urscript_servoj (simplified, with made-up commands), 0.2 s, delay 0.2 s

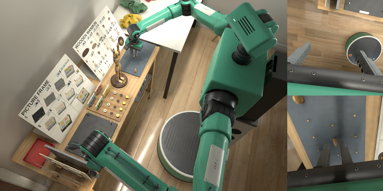R joints 73 40 -91 86 -103 77 139, 634 -234 60, 0 0 -100, 100 -1 0, 23. L joints 12 103 -4 106 105 -94 15, 436 564 366, 0 0 -100, 0 -100 0, 110. Torso joints 651. Base. Camera 245 717 1252, 15 -48 -86, -93 -36 4
right: servoj([1.2705, 0.6915, -1.5867, 1.5040, -1.7914, 1.3483, 2.4210])
right: rq_move(202)
left: servoj([0.2017, 1.8053, -0.0634, 1.8533, 1.8328, -1.6401, 0.2609])
left: rq_move(0)
set_torso([0.651])
set_base([0.000, 0.000, 0.0000])

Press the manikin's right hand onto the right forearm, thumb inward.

right: servoj([1.2396, 0.6810, -1.5925, 1.4788, -1.8120, 1.3114, 2.4133])
left: servoj([0.2024, 1.8052, -0.0642, 1.8535, 1.8325, -1.6401, 0.2609])
set_base([0.000, 0.000, 0.0005])
